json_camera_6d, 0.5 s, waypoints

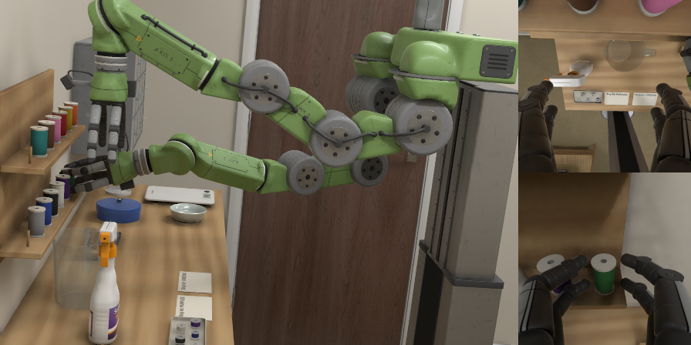R -423 11 1714, -98 21 -2, -7 -23 97, 41, tips 19 -29 147, 18 29 147, -18 29 147, -18 -29 146. L -292 -46 1465, -9 97 22, -7 -22 97, 126, tips 18 74 147, 18 -74 147, -18 -74 147, -18 74 147. Camera 645, 9 -97 -22
{"right": {"position": [-0.423, 0.011, 1.714], "rotation": [-0.200, -0.949, -0.243, -0.066, -0.234, 0.970], "gripper": 0.041, "thumb": [0.019, -0.029, 0.147], "index": [0.018, 0.029, 0.147], "middle": [-0.018, 0.029, 0.147], "ring": [-0.018, -0.029, 0.146]}, "left": {"position": [-0.292, -0.046, 1.465], "rotation": [-0.994, -0.073, -0.085, -0.067, -0.224, 0.972], "gripper": 0.126, "thumb": [0.018, 0.074, 0.147], "index": [0.018, -0.074, 0.147], "middle": [-0.018, -0.074, 0.147], "ring": [-0.018, 0.074, 0.147]}}

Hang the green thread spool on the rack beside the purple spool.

{"right": {"position": [-0.401, 0.012, 1.716], "rotation": [-0.200, -0.949, -0.243, -0.066, -0.234, 0.970], "gripper": 0.042, "thumb": [0.019, -0.029, 0.147], "index": [0.018, 0.029, 0.147], "middle": [-0.018, 0.029, 0.147], "ring": [-0.018, -0.029, 0.147]}, "left": {"position": [-0.292, -0.046, 1.465], "rotation": [-0.994, -0.074, -0.086, -0.068, -0.223, 0.972], "gripper": 0.126, "thumb": [0.018, 0.074, 0.147], "index": [0.018, -0.074, 0.147], "middle": [-0.018, -0.074, 0.147], "ring": [-0.018, 0.074, 0.147]}}
